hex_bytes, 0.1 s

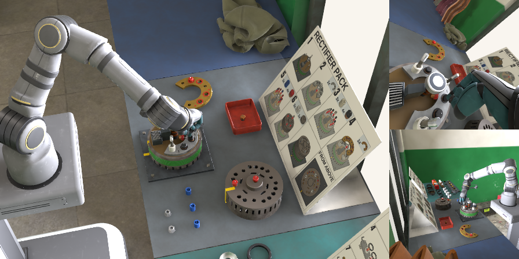R -34 1184 989, 0 100 0, 64 -1 76, 0, tips 18 37 68, 15 37 103, 5 37 63. Base. Camera 1279, -2 76 65, 100 2 0

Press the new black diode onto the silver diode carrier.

7FF8017E6800800800FFF800800800800800800800800800800800800
